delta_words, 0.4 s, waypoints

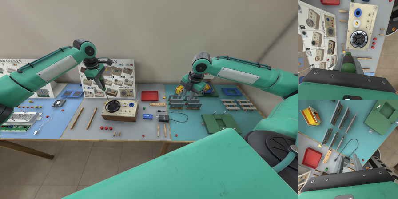R 222 426 396, 0 100 -1, 64 0 -77, 30. L -285 393 463, 1 100 0, -16 0 -99, 29. Base. Head -20 49. Camera 614, 0 75 66, 100 0 0

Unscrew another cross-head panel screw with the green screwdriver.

R right 0 L down 3 away 3 tipaway 1 ccw 52 tipright 1 close 29 B500500500 E500500
